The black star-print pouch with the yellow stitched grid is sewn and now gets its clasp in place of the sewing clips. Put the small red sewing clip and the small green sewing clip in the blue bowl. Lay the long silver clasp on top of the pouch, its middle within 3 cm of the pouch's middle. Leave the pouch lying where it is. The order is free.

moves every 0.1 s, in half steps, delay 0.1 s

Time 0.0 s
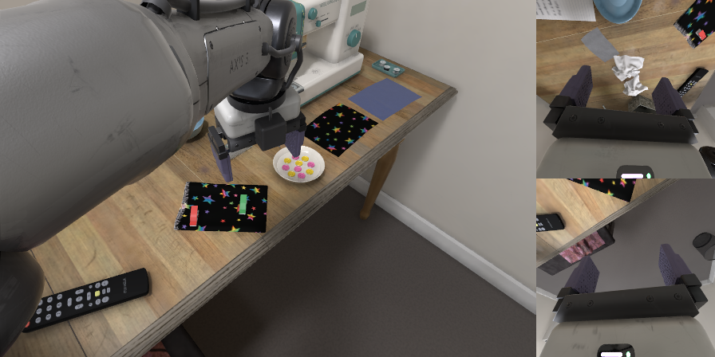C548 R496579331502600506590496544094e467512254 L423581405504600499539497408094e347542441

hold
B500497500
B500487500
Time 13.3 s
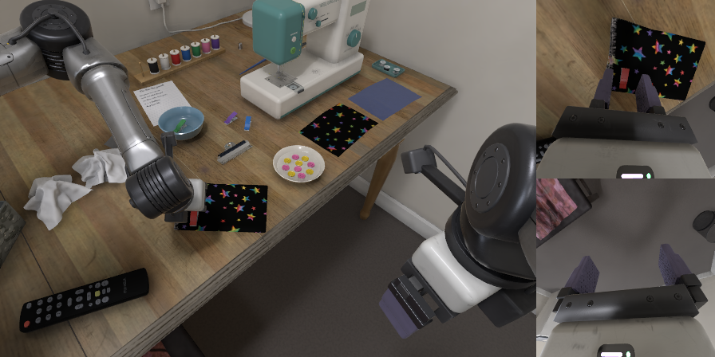C548 R543579282502600506590496544094e514512205 L460627350501585553600500499037e410562385

L502508504
L502516508
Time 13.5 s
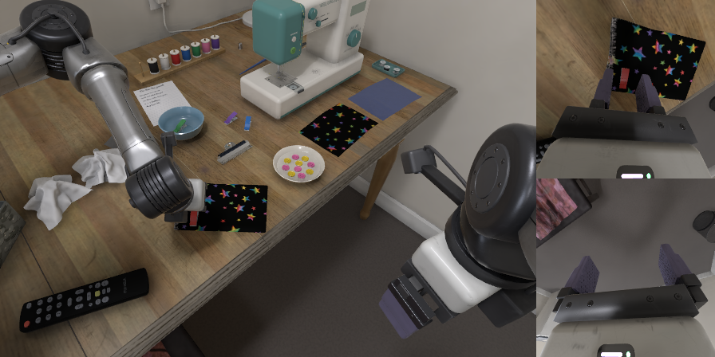C548 R543579282502600506590496544094e514512205 L460628350501585553600500498037e410562386

L502530513
L502540513500502500500
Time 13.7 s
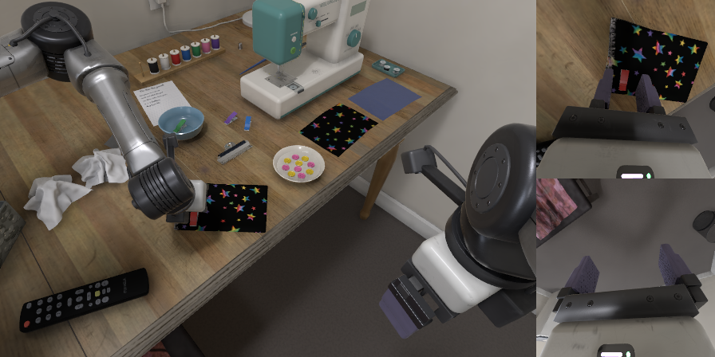C548 R543579282502600506590496544094e514512205 L460630351501585553600500498037e410563386

L501542511e500516500
L501536506500502500490e500514500
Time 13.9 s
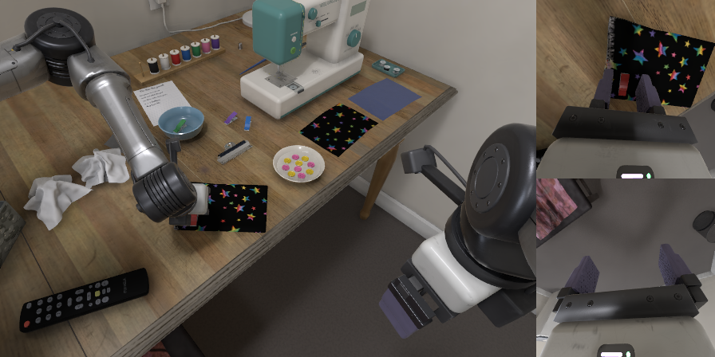C548 R543579282502600506590496544094e514512205 L460634353501585553600500498037e409565386

L501524502
L500514500
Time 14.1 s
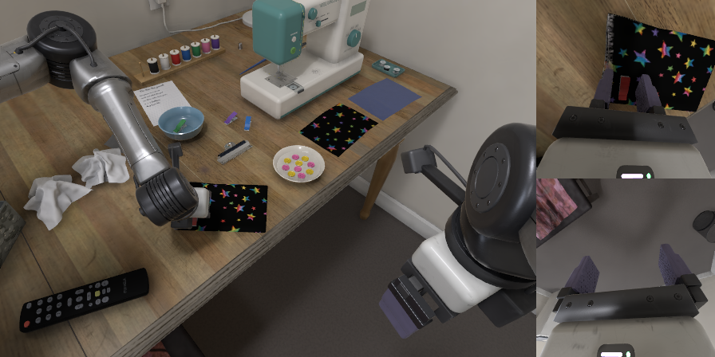C548 R543578282502600506590496544094e514512205 L460638353501585553600500497037e410566386

hold
L500502500
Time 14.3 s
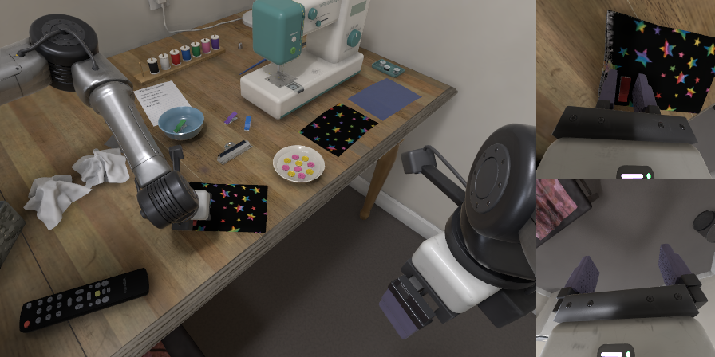C548 R543579282502600506590496544094e514512205 L460639353501585553600500497027e410568386

L500500500500500500472
hold
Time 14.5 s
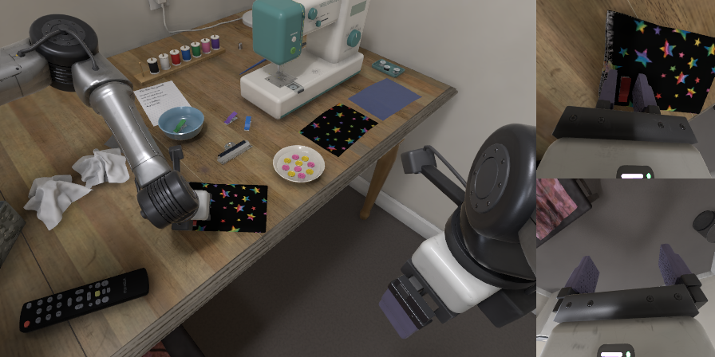C548 R543579282502600506590496544094e514512205 L460639353501585553600500497023e410568386

hold
hold
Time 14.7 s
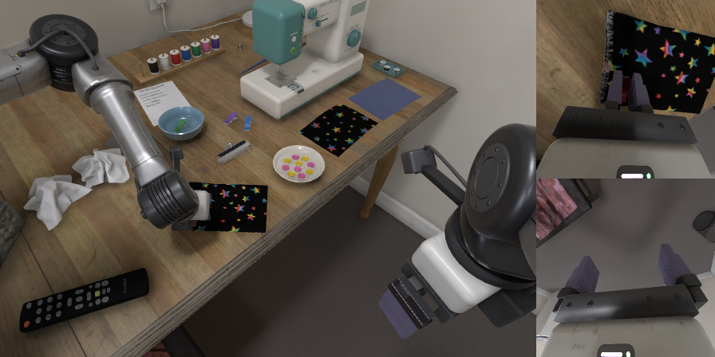C548 R543579282502600506590496544094e514512205 L460639353501585553600500497014e410568386

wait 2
L500494500
L500484500
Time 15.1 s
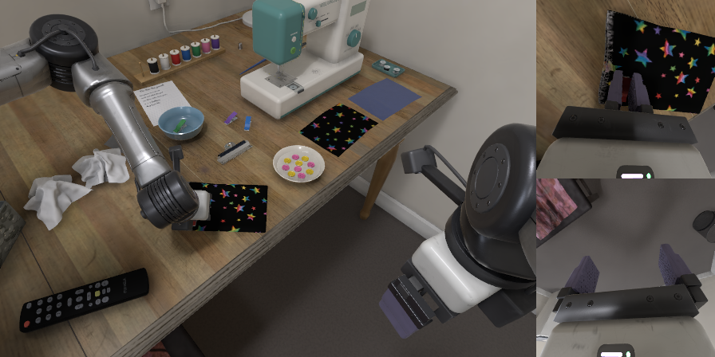C548 R543579282502600506590496544094e514512205 L460639353501585553600500497013e410568386

L499464507500502500500
L499450516500506500500
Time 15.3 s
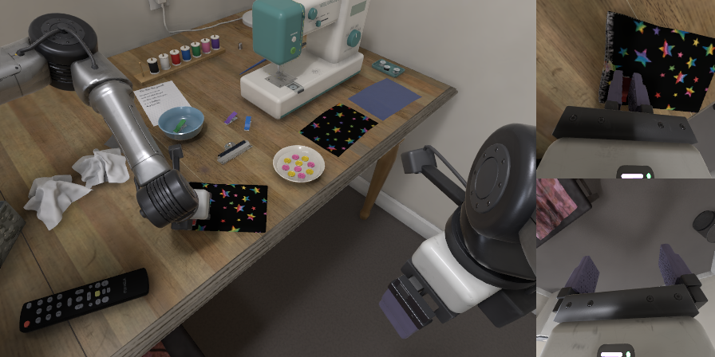C548 R543579282502600506590496544094e514512205 L460637353502585553600500497013e410567386

L495440531498510501500
L491440546498514501500
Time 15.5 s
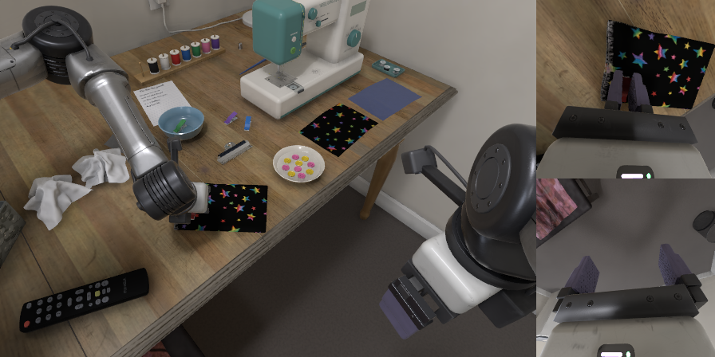C548 R543579281502600506590496544094e514512205 L460632355503585553600500495013e408564387

L486452569500518500500e432454535
L483468584500520500500e422464535
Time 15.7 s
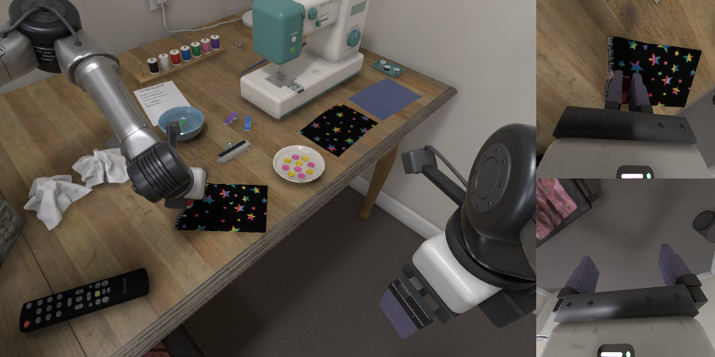C548 R543579281502600506590496544094e514512205 L459626359505585552600500491013e403559390

L480482596500520500500e413476535
L480492603500520500500e411490532
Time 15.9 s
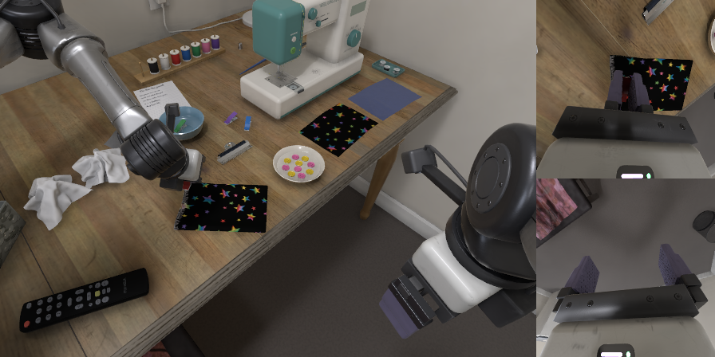C548 R543578282502600506590496544094e514512205 L458622367509585551599500483013e395555393

L480496605500520500500e413492526
L480498605500520500500e415492521
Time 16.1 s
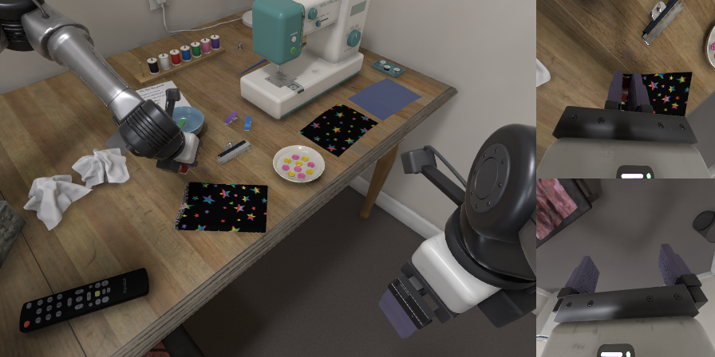C548 R543579282502600506590496544094e514512205 L456621378512586550597500476013e386554397

L479496603500520500500e419494517
L479496603500518500500e428502512
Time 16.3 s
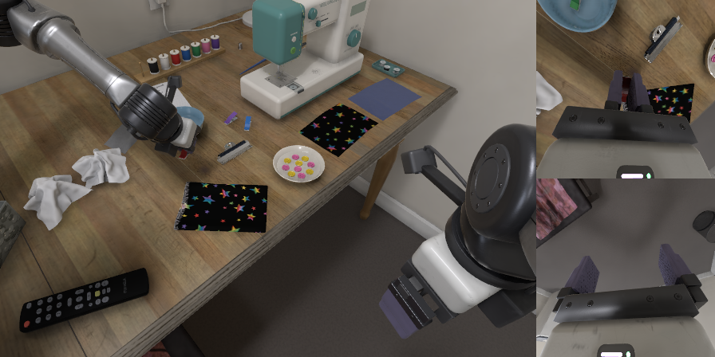C548 R543579282502600506590496544094e514512205 L454621389516586549595500469013e378553399

L479496603500518500500e435502509
L481504600500520500500e441504506
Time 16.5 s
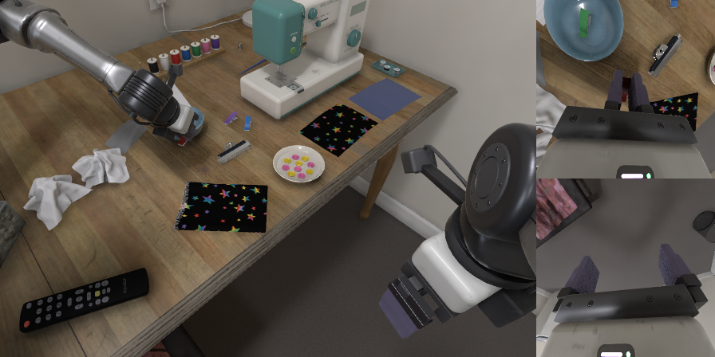C548 R543578282502600506590496544094e514512205 L452621399519586548593500463013e370553400

L482510588500520500500e455508504
L484518577500518500500e466514503
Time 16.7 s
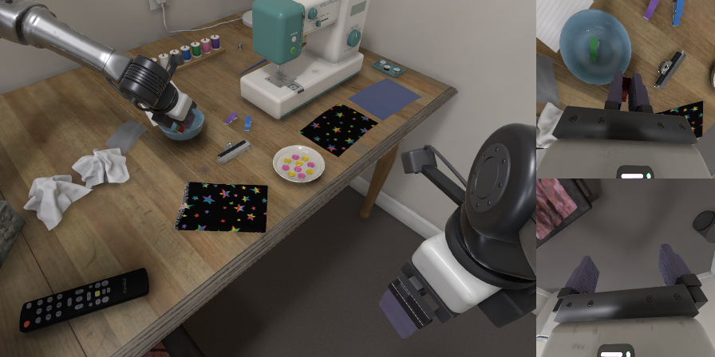C548 R543579282502600506590496544094e514512205 L450621410522586546590500457013e364553401

L488518553499512498500e479508501
L493516532499508498500e489506501
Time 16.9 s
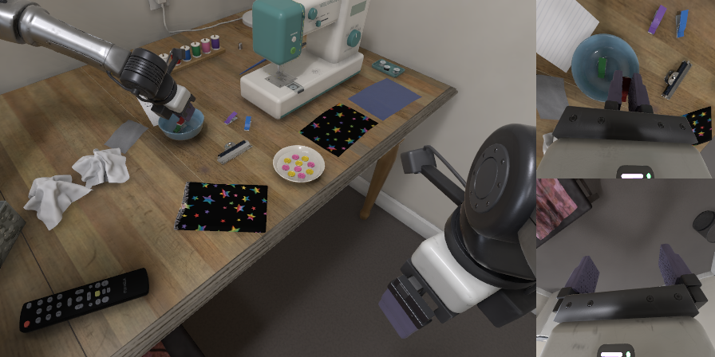C548 R543579282502600506590496544094e514512205 L448623418525586545587501451013e360555401

L498508514e494508501
Le500502500
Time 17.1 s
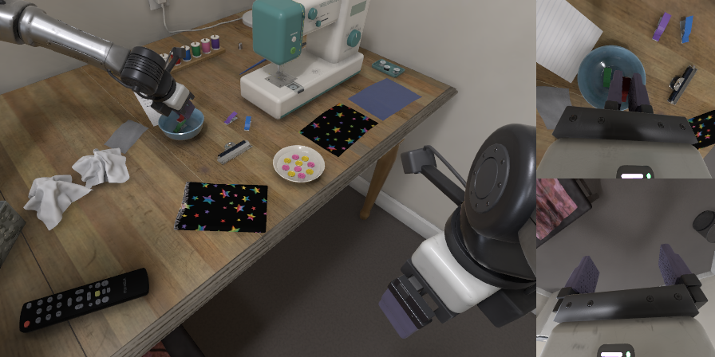C548 R543579282502600506590496544094e514512205 L447624422527586544586500448013e359555402

hold
hold
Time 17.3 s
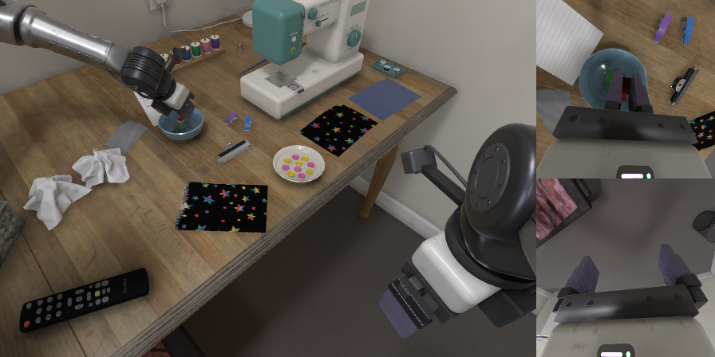C548 R543579282502600506590496544094e514512205 L447625422527586543585500448013e358556402

hold
hold
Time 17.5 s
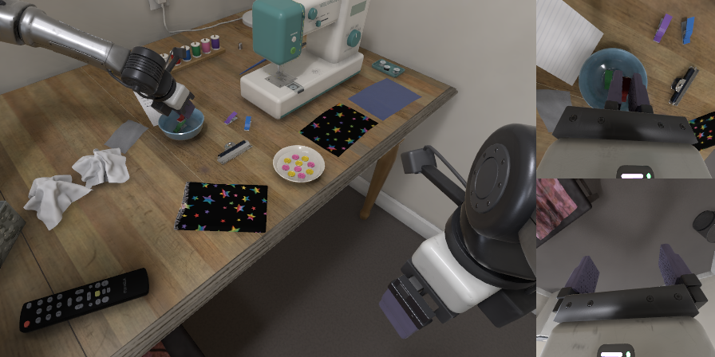C548 R543578282502600506590496544094e514512205 L447625422527586543585500448013e359555402

L500508500
L500518500
L500534500
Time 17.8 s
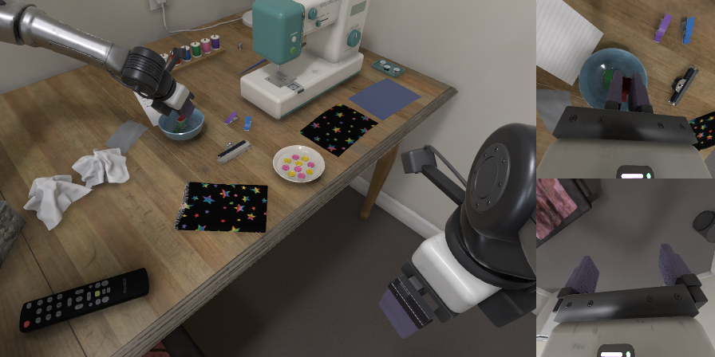C548 R543578282502600506590496544094e514512205 L447625422527586543585500448013e359555402

L499544498
L499546498
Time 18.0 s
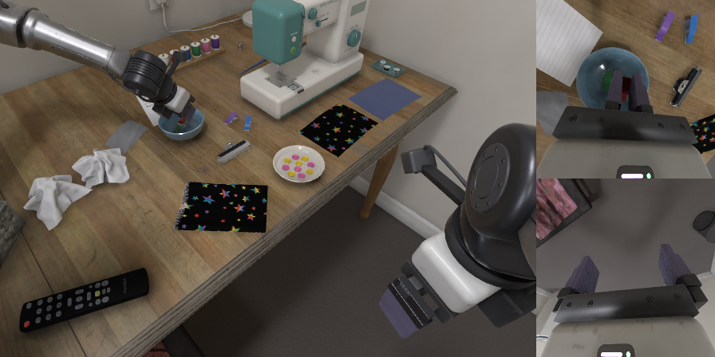C548 R543579282502600506590496544094e514512205 L447628422527586543585500448013e359557402

L501538497502500499500
L502524499
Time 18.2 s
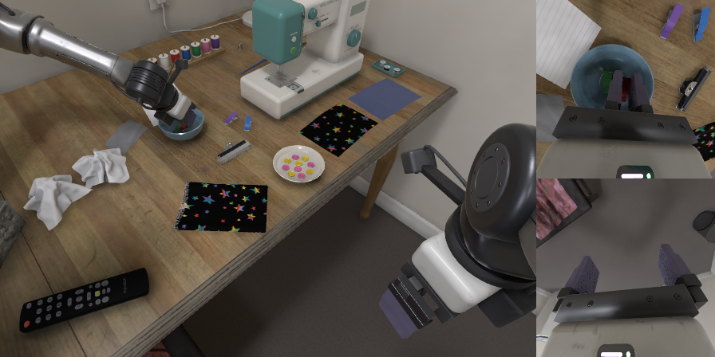C548 R543579282502600506590496544094e514512205 L447633422527586543585500448013e360560402

L500514500500500500515
L499506503500500500508
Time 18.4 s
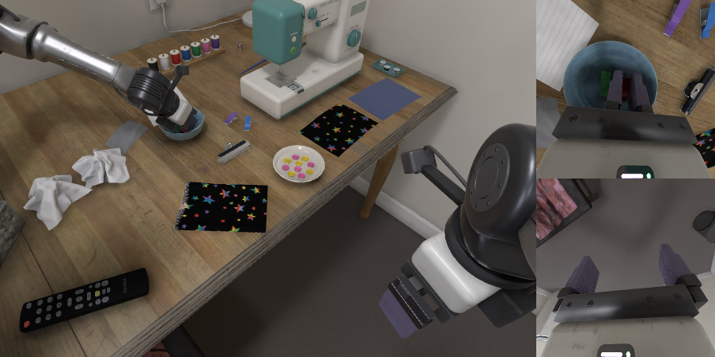C548 R543579282502600506590496544094e514512205 L447636422527586544585500448013e361561402

hold
L500500500
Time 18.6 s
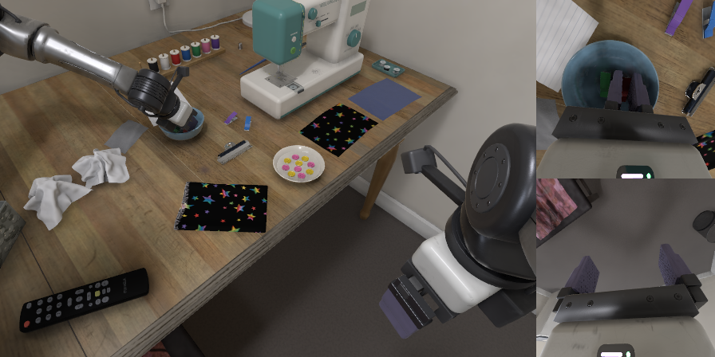C548 R543579282502600506590496544094e514512205 L447637422527586544585500448018e361562402

hold
hold
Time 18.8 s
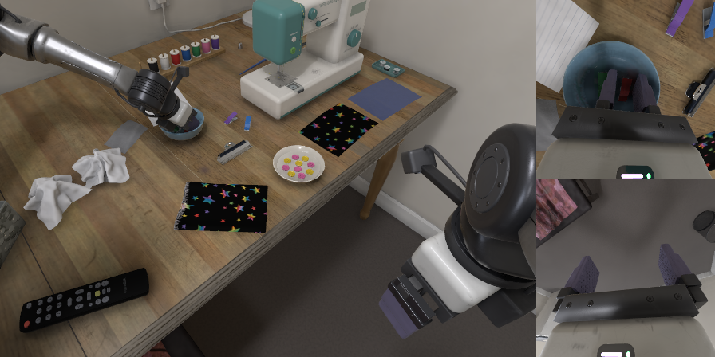C548 R543579282502600506590496544094e514512205 L447637422527586544585500448023e361562402

hold
hold
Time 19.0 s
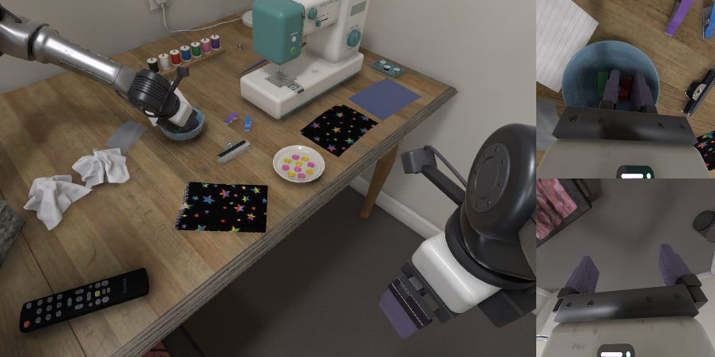C548 R543579282502600506590496544094e514512205 L447637422527586544585500448021e361562402

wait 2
L500486500
L502470499
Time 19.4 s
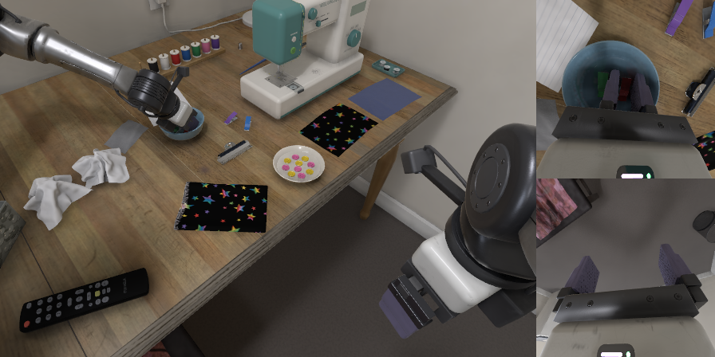C548 R543579282502600506590496544094e514512205 L447637422527586544585500448021e361562402

L507450497500502500500
L517438490500504500540e504466498
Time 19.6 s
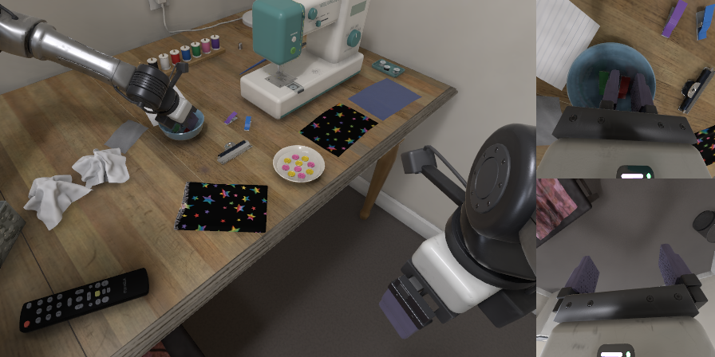C548 R543579282502600506590496544094e514512205 L447633422527586544585500448021e360561402

L542442473502510499540e525466497
L567458459504516498540e547476495
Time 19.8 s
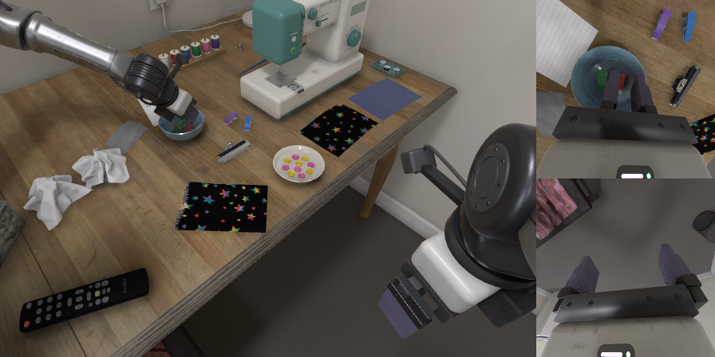C548 R543579282502600506590496544094e514512205 L449626421528586544584500446021e360557402

L586476448504520498540e565488493
L593490444503522496540e577494490
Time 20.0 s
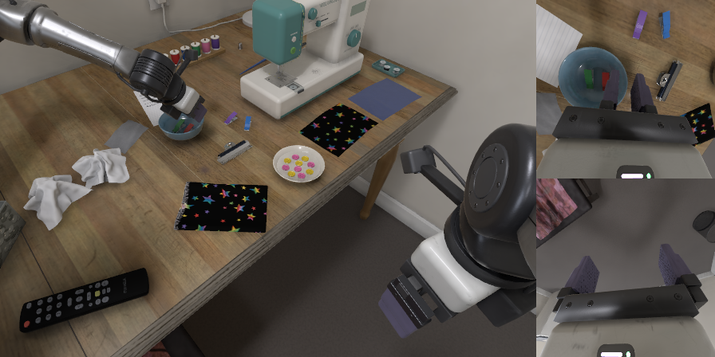C548 R543579282502600506590496544094e514512205 L457622416531585543581500441026e365555401

L589506446503522496534e576506488
L577518452504520498500
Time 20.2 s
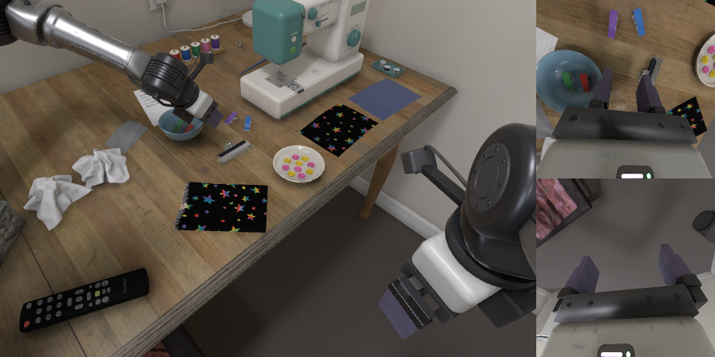C548 R543578282502600506590496544094e514512205 L467622410536584541576500435044e372554400

L554522465502516499500
L533516477501510497500
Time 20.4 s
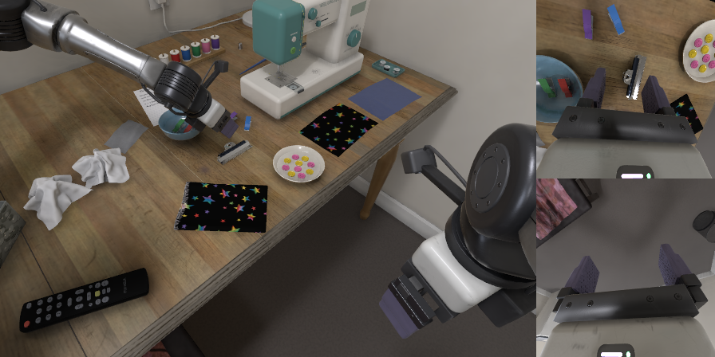C548 R543579282502600506590496544094e514512205 L474624405538583540571501430062e380555399

L514510491
hold
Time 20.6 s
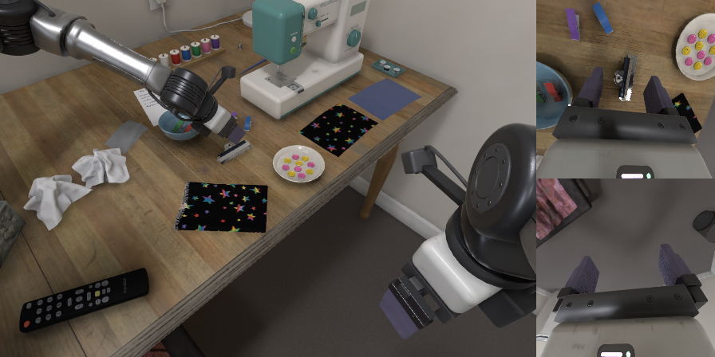C548 R543578282502600506590496544094e514512205 L477626403540583539569500428064e383557398

L500500500
hold
hold
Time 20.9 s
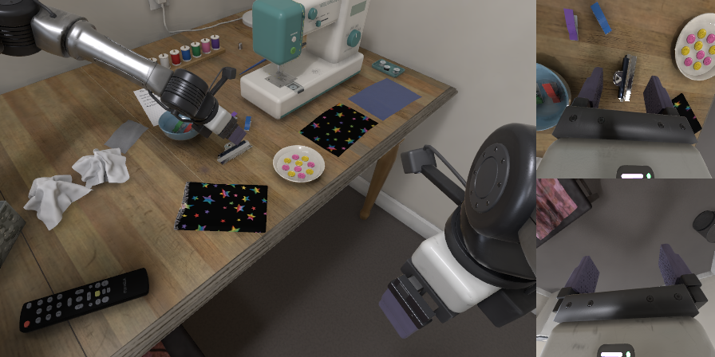C548 R543579282502600506590496544094e514512205 L477626403540583539569500428064e383557398

hold
L504510503
L508522507500502500500
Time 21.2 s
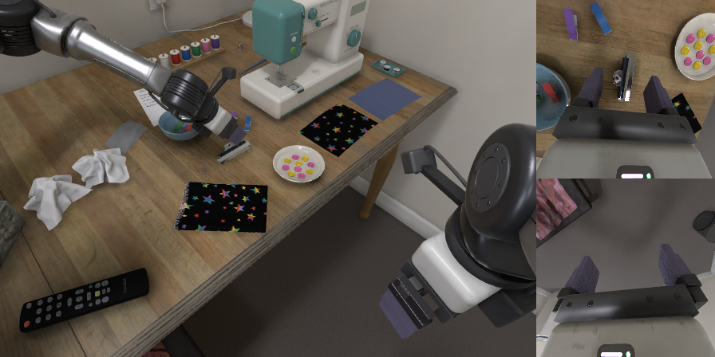C548 R543579282502600506590496544094e514512205 L477626403540583539569500428064e383557398

L514540511
L515552513
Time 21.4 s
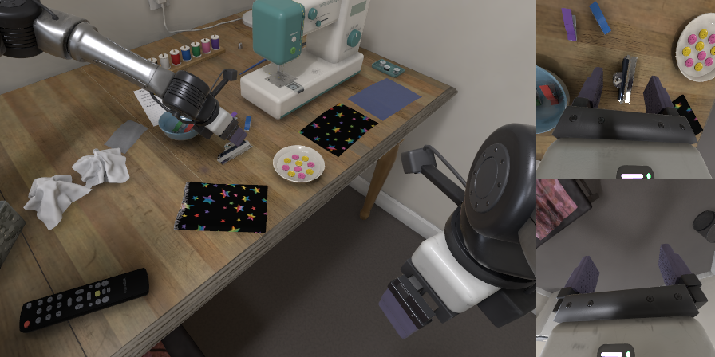C548 R543579282502600506590496544094e514512205 L478628404541583538569500427064e384559398

L511554510e523528493
L505546506500500500493
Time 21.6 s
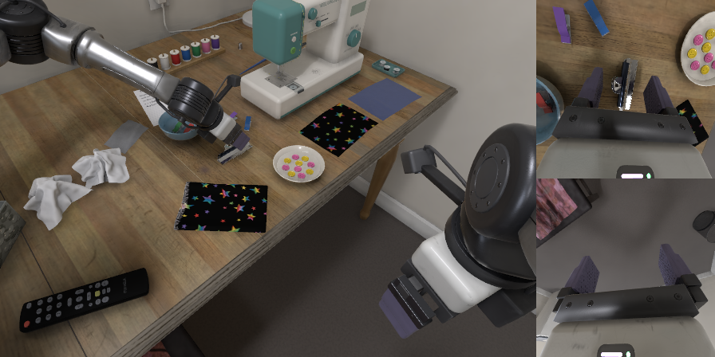C548 R543579282502600506590496544094e514512205 L480633405541583538568500427064e386562397

L504530503
L501518502
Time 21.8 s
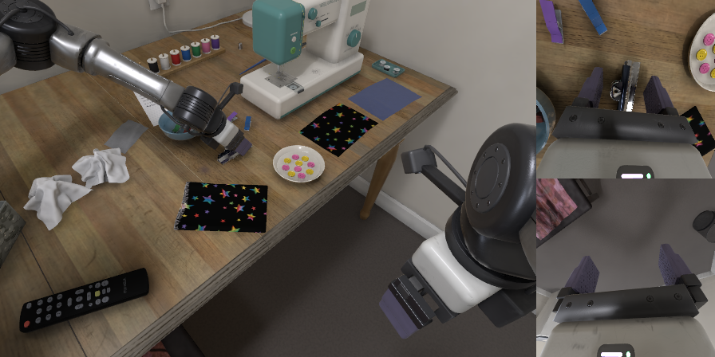C548 R543578282502600506590496544094e514512205 L480638406541583538568500427064e388564397

L500506500
hold
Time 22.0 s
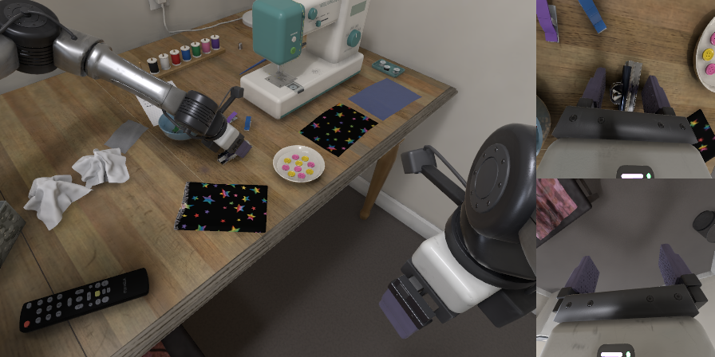C548 R543579282502600506590496544094e514512205 L480640406541583538568500427057e389566396

hold
L499502498500500500480
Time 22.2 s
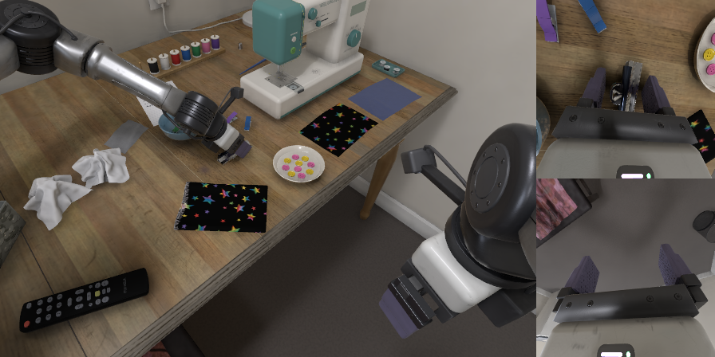C548 R543579282502600506590496544094e514512205 L480640406541583538568500427057e388566396

hold
hold
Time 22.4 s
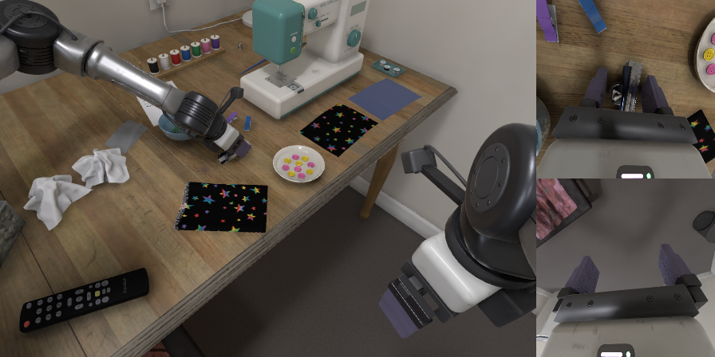C548 R543579282502600506590496544094e514512205 L480640406541583538568500427049e388566396

L500502500
hold
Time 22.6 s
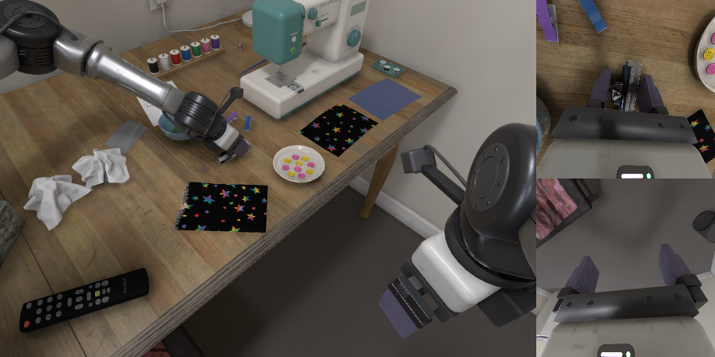C548 R543579282502600506590496544094e514512205 L480640406541583538568500427043e388566396

hold
L500494500
L500486500
L500468496
